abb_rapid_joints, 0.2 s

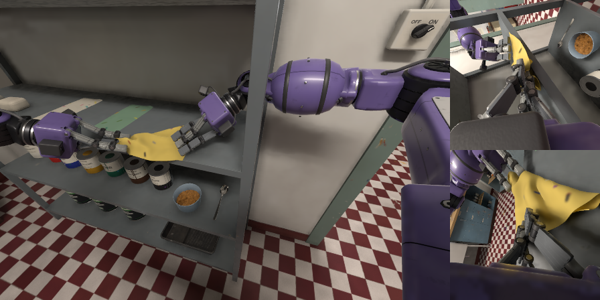R joints 97 91 -64 106 -37 45 -4, 616 -120 944, 16 82 -55, 40 -56 -72, 0. L joints 101 57 -56 63 -33 78 6, 693 26 947, -22 -91 -36, 9 35 -93, 0. Torso joints 295. Camera 213 -42 1232, 68 -38 -62, -48 -87 0
T_ROB_R: MoveAbsJ [97.4,91.4,-64.4,105.9,-36.7,44.8,-3.8], vmax, fine, tool0;
T_ROB_R: g_MoveTo 0.0;
T_ROB_L: MoveAbsJ [101.3,57.5,-56.4,63.2,-32.8,78.2,6.1], vmax, fine, tool0;
T_ROB_L: g_MoveTo 0.0;
Set_torso [295.0];

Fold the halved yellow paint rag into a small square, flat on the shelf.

T_ROB_R: MoveAbsJ [97.2,91.3,-64.5,105.9,-36.7,44.6,-3.9], vmax, fine, tool0;
T_ROB_L: MoveAbsJ [101.4,57.5,-56.4,63.1,-32.8,78.3,6.2], vmax, fine, tool0;
T_ROB_L: g_MoveTo 14.0;
